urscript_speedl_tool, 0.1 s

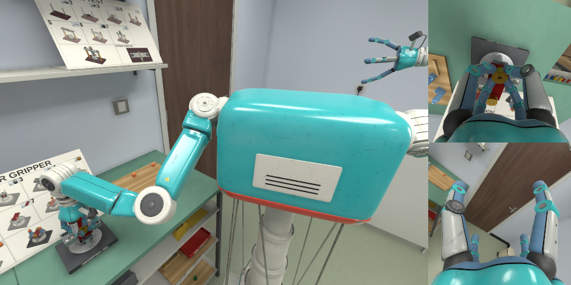R 575 49 781, -79 14 59, 61 8 79, 126, tips 0 -73 123, 72 0 123, 0 72 123, -72 0 123. L -429 550 446, 0 100 0, 34 0 -94, 21, tips 0 17 123, 17 0 123, 0 -18 123, -18 0 122. Base. Camera 668, 0 45 89, 100 -1 0

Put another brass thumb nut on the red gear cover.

speedl(in_tool([0.000, 0.000, 0.000, 0.00, 0.00, 0.00]), a=5) # right
rq_move(0) # right
set_thumb([0.000, 0.000, 0.000]) # right
set_index([0.000, 0.000, 0.000]) # right
set_middle([0.000, 0.000, 0.000]) # right
set_ring([0.000, 0.000, 0.000]) # right
speedl(in_tool([0.000, 0.000, 0.000, -0.01, 0.00, 2.07]), a=5) # left
rq_move(242) # left
set_thumb([0.000, 0.000, 0.000]) # left
set_index([0.000, 0.000, 0.000]) # left
set_middle([0.000, 0.000, 0.000]) # left
set_ring([0.000, 0.000, 0.000]) # left
set_base([0.000, 0.000, 0.00])
